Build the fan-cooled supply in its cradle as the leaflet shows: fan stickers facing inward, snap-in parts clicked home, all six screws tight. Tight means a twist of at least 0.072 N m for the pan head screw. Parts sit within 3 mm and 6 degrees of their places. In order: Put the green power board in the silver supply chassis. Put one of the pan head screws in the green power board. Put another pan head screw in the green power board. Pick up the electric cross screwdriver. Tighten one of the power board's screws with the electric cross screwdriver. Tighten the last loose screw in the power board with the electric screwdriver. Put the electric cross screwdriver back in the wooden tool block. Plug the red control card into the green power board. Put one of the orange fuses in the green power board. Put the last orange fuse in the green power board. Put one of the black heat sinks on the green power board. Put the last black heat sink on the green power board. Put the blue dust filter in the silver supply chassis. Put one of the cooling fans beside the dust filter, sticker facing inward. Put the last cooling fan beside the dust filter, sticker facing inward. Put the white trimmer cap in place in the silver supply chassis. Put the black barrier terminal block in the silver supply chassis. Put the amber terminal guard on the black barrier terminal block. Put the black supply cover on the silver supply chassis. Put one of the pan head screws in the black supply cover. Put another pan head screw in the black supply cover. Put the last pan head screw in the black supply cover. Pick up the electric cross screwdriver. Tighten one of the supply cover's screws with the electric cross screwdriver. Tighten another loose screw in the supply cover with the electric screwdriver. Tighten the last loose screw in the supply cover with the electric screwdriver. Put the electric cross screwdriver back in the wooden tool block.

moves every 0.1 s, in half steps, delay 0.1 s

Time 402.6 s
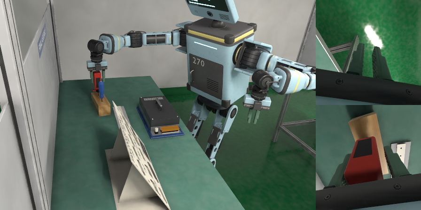C529 R419666621501600501592499538056e469614679 L619664517500600500597500477016e693612536

R500468500
R500450500
R500444500e498468499
R498436499e501462496
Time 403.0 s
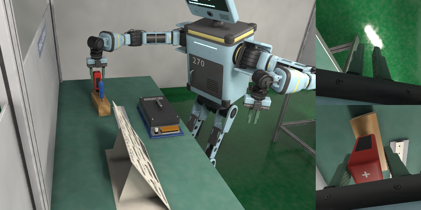C529 R419658621501600501593499538056e469609679 L619664517500600500597500477016e693612536

R503432500
R524440502
R546458507
R563470512
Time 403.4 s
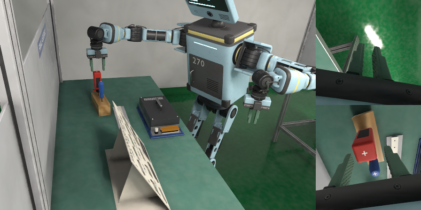C529 R422646621500600501592499538056e469604683 L619664517500600500597500477016e693612536

R575474511
R569484511
R552490507
R529496503
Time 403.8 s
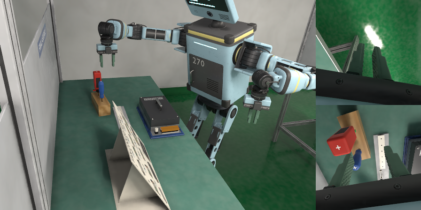C529 R436641624499600500593500538056e468604692 L619664517500600500597500477016e693612536

hold
hold
R500500500
hold
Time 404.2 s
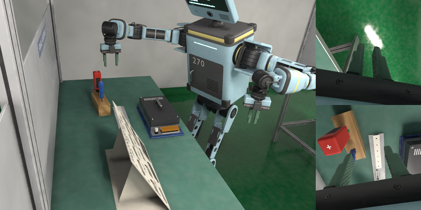C529 R438640624500600501593500538056e468604693 L619664517500600500597500477016e693612536

hold
hold
hold
hold
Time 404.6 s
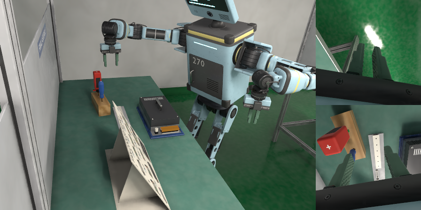C529 R438640624500600501593500538056e468604693 L619664517500600500597500477016e693612536

hold
hold
hold
hold
